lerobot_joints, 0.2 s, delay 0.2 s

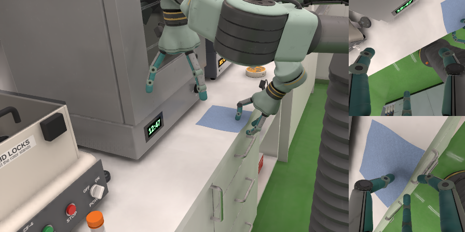R joints 94 1 -135 119 -165 85 115, 444 -17 -8, 54 0 -84, -84 1 -54, 55, tips 0 -39 146, 30 17 146, -29 17 146. L joints 106 49 -92 93 -122 124 -88, 513 301 262, 0 0 -100, 0 -100 0, 142, tips 0 82 147, 71 -41 147, -71 -41 147. Torso joints 406. Camera 151 970 582, 45 -76 -47, -88 -47 -9
{"right_j1.pos": 93.7, "right_j2.pos": 0.8, "right_j3.pos": -135.3, "right_j4.pos": 119.1, "right_j5.pos": -164.8, "right_j6.pos": 85.4, "right_j7.pos": 115.1, "right_grip.pos": 39, "right_thumb_x.pos": 0.0, "right_thumb_y.pos": -38.7, "right_thumb_z.pos": 146.4, "right_index_x.pos": 29.6, "right_index_y.pos": 17.1, "right_index_z.pos": 145.8, "right_middle_x.pos": -29.5, "right_middle_y.pos": 17.1, "right_middle_z.pos": 146.0, "left_j1.pos": 105.7, "left_j2.pos": 48.8, "left_j3.pos": -91.7, "left_j4.pos": 93.1, "left_j5.pos": -122.1, "left_j6.pos": 123.5, "left_j7.pos": -87.8, "left_grip.pos": 100, "left_thumb_x.pos": 0.0, "left_thumb_y.pos": 82.0, "left_thumb_z.pos": 146.6, "left_index_x.pos": 71.1, "left_index_y.pos": -41.0, "left_index_z.pos": 146.5, "left_middle_x.pos": -71.1, "left_middle_y.pos": -41.0, "left_middle_z.pos": 146.5, "t1.pos": 405.6}

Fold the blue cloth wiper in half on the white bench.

{"right_j1.pos": 98.2, "right_j2.pos": -4.8, "right_j3.pos": -142.3, "right_j4.pos": 119.9, "right_j5.pos": -164.5, "right_j6.pos": 80.4, "right_j7.pos": 125.9, "right_grip.pos": 32, "right_thumb_x.pos": 0.0, "right_thumb_y.pos": -34.0, "right_thumb_z.pos": 146.7, "right_index_x.pos": 25.8, "right_index_y.pos": 14.7, "right_index_z.pos": 146.6, "right_middle_x.pos": -25.1, "right_middle_y.pos": 14.4, "right_middle_z.pos": 146.9, "left_j1.pos": 105.4, "left_j2.pos": 48.7, "left_j3.pos": -91.6, "left_j4.pos": 93.2, "left_j5.pos": -122.2, "left_j6.pos": 123.3, "left_j7.pos": -87.5, "left_grip.pos": 100, "left_thumb_x.pos": 0.0, "left_thumb_y.pos": 82.0, "left_thumb_z.pos": 146.6, "left_index_x.pos": 71.1, "left_index_y.pos": -41.0, "left_index_z.pos": 146.5, "left_middle_x.pos": -71.1, "left_middle_y.pos": -41.0, "left_middle_z.pos": 146.5, "t1.pos": 406.9}
